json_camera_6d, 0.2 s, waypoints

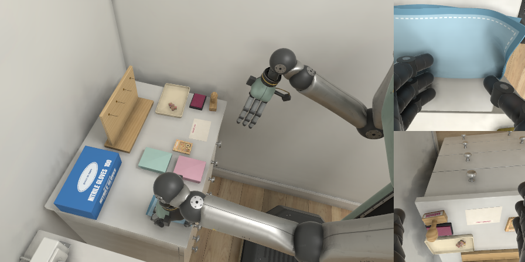R 189 -88 1044, -28 51 82, -26 78 -57, 126, tips 0 -75 145, 23 74 147, 0 74 147, -23 74 147. L -69 278 900, 0 59 81, 96 21 -16, 58, tips 0 38 145, 23 -38 146, 0 -38 146, -23 -36 147. Camera 1714, 4 -59 -81
{"right": {"position": [0.189, -0.088, 1.044], "rotation": [0.925, 0.371, 0.087, -0.259, 0.779, -0.571], "gripper": 0.126, "thumb": [0.000, -0.075, 0.145], "index": [0.023, 0.074, 0.147], "middle": [0.000, 0.074, 0.147], "ring": [-0.023, 0.074, 0.147]}, "left": {"position": [-0.069, 0.278, 0.900], "rotation": [0.267, -0.777, 0.570, 0.964, 0.214, -0.159], "gripper": 0.058, "thumb": [0.000, 0.038, 0.145], "index": [0.023, -0.038, 0.146], "middle": [0.000, -0.038, 0.146], "ring": [-0.023, -0.036, 0.147]}}

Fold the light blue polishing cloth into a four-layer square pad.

{"right": {"position": [0.189, -0.088, 1.044], "rotation": [0.925, 0.371, 0.087, -0.259, 0.779, -0.570], "gripper": 0.126, "thumb": [0.000, -0.075, 0.145], "index": [0.023, 0.074, 0.147], "middle": [0.000, 0.074, 0.147], "ring": [-0.023, 0.074, 0.147]}, "left": {"position": [-0.064, 0.280, 0.901], "rotation": [0.266, -0.777, 0.571, 0.964, 0.213, -0.160], "gripper": 0.063, "thumb": [0.000, 0.041, 0.145], "index": [0.023, -0.042, 0.147], "middle": [0.000, -0.042, 0.147], "ring": [-0.023, -0.038, 0.147]}}
